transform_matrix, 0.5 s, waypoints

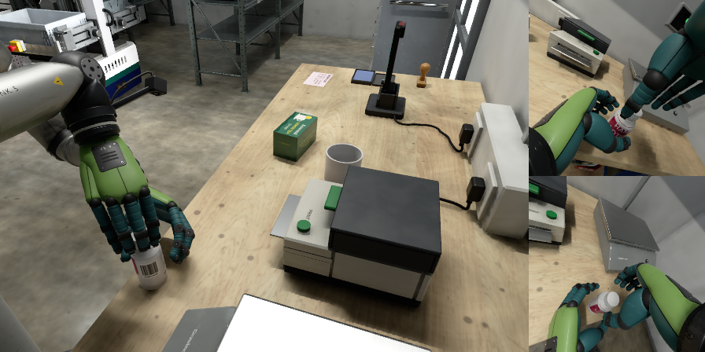R 492 98 123, 0 0 -100, 79 -61 0, 61, tips 15 9 124, 21 85 126, 4 85 125, -12 85 122, -27 88 110. L 492 99 60, 33 -87 -38, -93 -36 0, 62, tips 15 -10 125, 21 -87 125, 4 -87 125, -12 -87 122, -28 -89 109. Camera 804 -209 502, -28 75 -59, 94 34 -1
right matrix: 0.610 0.793 0.000 0.492 0.793 -0.610 0.003 0.098 0.002 -0.002 -1.000 0.123; gripper: 0.061; thumb: 0.015 0.009 0.124; index: 0.021 0.085 0.126; middle: 0.004 0.085 0.125; ring: -0.012 0.085 0.122; little: -0.027 0.088 0.110
left matrix: 0.132 -0.935 0.330 0.492 -0.352 -0.356 -0.866 0.099 0.926 -0.002 -0.376 0.060; gripper: 0.062; thumb: 0.015 -0.010 0.125; index: 0.021 -0.087 0.125; middle: 0.004 -0.087 0.125; ring: -0.012 -0.087 0.122; little: -0.028 -0.089 0.109

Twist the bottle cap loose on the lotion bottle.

right matrix: 0.807 0.591 0.004 0.489 0.591 -0.807 0.002 0.095 0.004 0.000 -1.000 0.104; gripper: 0.041; thumb: 0.016 0.020 0.123; index: 0.021 0.078 0.125; middle: 0.004 0.080 0.125; ring: -0.012 0.082 0.122; little: -0.028 0.084 0.110
left matrix: 0.196 -0.851 0.487 0.489 -0.321 -0.525 -0.788 0.093 0.927 -0.002 -0.376 0.060; gripper: 0.058; index: 0.021 -0.083 0.125; middle: 0.004 -0.083 0.125; ring: -0.012 -0.085 0.122; little: -0.028 -0.087 0.109
